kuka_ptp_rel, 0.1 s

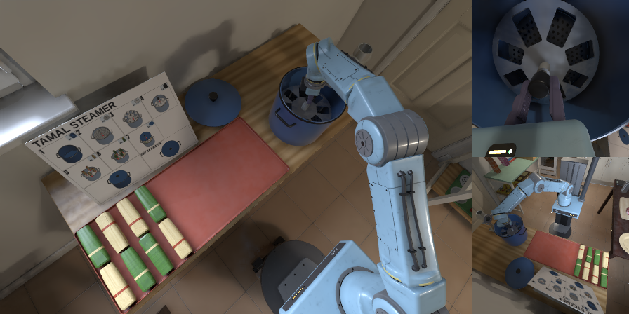R joints 22 57 -12 58 -25 84 -88, 620 -333 997, -17 -12 -98, -57 82 0, 29. Torso joints 580. Base. Camera 457 237 1655, 23 -30 -93, -65 -76 8

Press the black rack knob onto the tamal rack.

PTP_REL {A1 0.01, A2 0.12, A3 0.03, A4 0.10, A5 0.09, A6 -0.27, A7 0.13}
GRIP(0.0)
